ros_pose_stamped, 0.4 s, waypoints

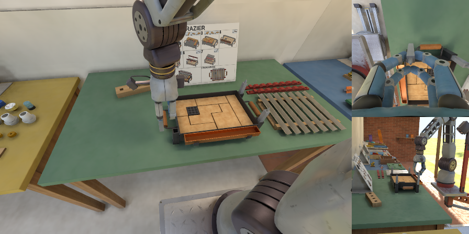R 610 171 168, 1 1 -100, 100 1 1, 10, tips 18 -12 146, 18 14 146, -18 5 145, -18 -5 146. Base. Camera 308 179 503, 65 -9 -76, -14 -99 0
pose: {position: {x: 0.6095, y: 0.1711, z: 0.1681}, orientation: {x: -0.704, y: -0.710, z: -0.006, w: 0.002}}
gripper: {position: 0.0102}
thumb: {thumb_x: 0.0183, thumb_y: -0.0119, thumb_z: 0.1463}
index: {index_x: 0.0184, index_y: 0.0142, index_z: 0.1461}
middle: {middle_x: -0.0184, middle_y: 0.0055, middle_z: 0.1452}
ring: {ring_x: -0.0184, ring_y: -0.0048, ring_z: 0.1455}
base: {forward: 0.0000, left: 0.0000, turn_left: 0.000}

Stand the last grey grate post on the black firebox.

pose: {position: {x: 0.6012, y: 0.1337, z: 0.1761}, orientation: {x: -0.704, y: -0.710, z: -0.004, w: 0.002}}
gripper: {position: 0.0000}
thumb: {thumb_x: 0.0183, thumb_y: 0.0030, thumb_z: 0.1397}
index: {index_x: 0.0184, index_y: -0.0083, index_z: 0.1356}
middle: {middle_x: -0.0184, middle_y: -0.0140, middle_z: 0.1337}
ring: {ring_x: -0.0184, ring_y: 0.0162, ring_z: 0.1337}
base: {forward: 0.0000, left: -0.0002, turn_left: 0.000}
